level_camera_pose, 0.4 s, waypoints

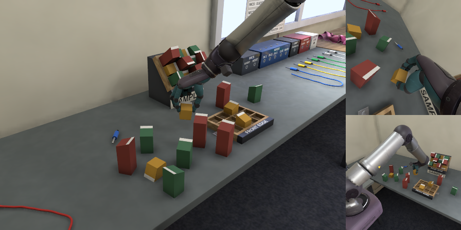R 44 418 849, -12 99 0, -99 -12 -4, 33, tips 15 22 124, 23 70 125, 6 70 125, -10 41 58, -21 41 53. Base. Camera 502, 0 46 89, 100 0 0
R511604462488599500401488496033t500500500i500500500m500500500r500500500l500500500 B500500500

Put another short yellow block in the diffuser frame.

R522598462478597507406477525018t501516496i499491498m500492497r500501499l500501499
